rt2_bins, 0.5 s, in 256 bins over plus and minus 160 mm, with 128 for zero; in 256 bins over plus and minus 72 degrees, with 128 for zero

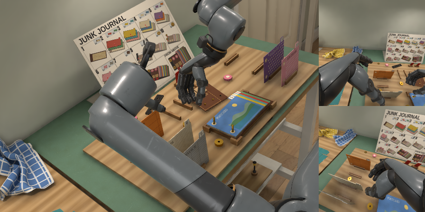R 480 174 968, -15 49 -86, 94 -20 -28, 29, tips 16 24 124, 26 70 125, 6 69 125, -15 70 121. L 503 377 1087, -2 -61 -79, -98 -12 12, 96, tips 17 13 122, 29 -106 123, 6 -107 125, -18 -107 121. Base. Camera 58 865 1581, 49 -63 -61, -84 -52 -14

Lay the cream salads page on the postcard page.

0 127 162 113 126 108 130 181 129 129 128 128 128 128 128 128 128 128 128 128 128 128 128 128 128 128 0 128 128 128 128 128 128 128 128 128 128 128 128 128 128 128
